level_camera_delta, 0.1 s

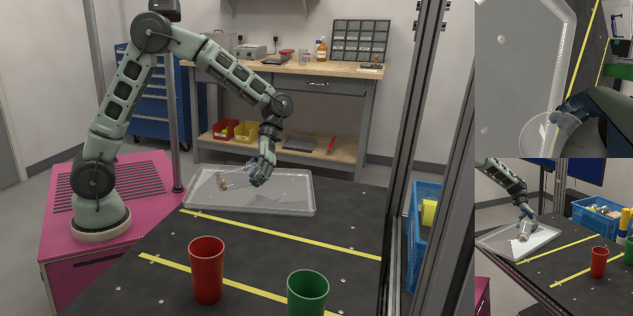R 41 460 943, -69 72 -12, 40 24 -88, 57, tips 12 5 104, 18 74 105, 4 75 105, -11 74 102, -23 71 92. Camera 528, 0 39 92, 100 0 0

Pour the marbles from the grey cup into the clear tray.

R502504500498500506485t500527496i499486499m500492499r500496500l500501500
